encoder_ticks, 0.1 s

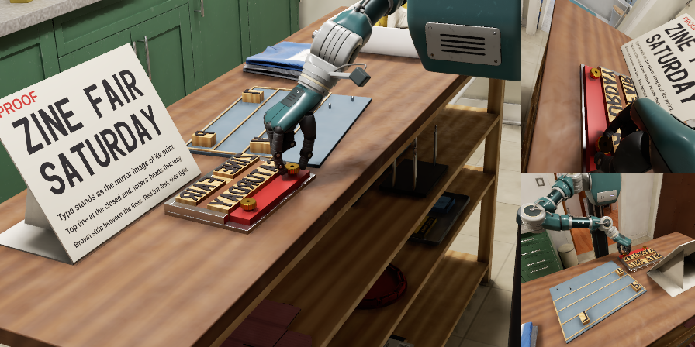R joints 66 49 -104 129 33 -46 41, 359 -5 40, 0 1 -100, 54 84 0, 13, tips 15 27 124, 15 66 126, 7 45 63, -10 43 56, -22 42 51. Torso joints 779. Base. Camera -291 1236 664, 45 -79 -41, -88 -48 -5
2801,2601,868,3518,2421,1525,2519,13,15,27,124,15,66,126,7,45,63,-10,43,56,-22,42,51,779,0,0,2048

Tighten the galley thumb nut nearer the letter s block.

2863,2595,817,3490,2531,1607,2373,17,15,24,124,15,69,125,6,44,63,-11,43,55,-21,41,52,779,0,0,2048
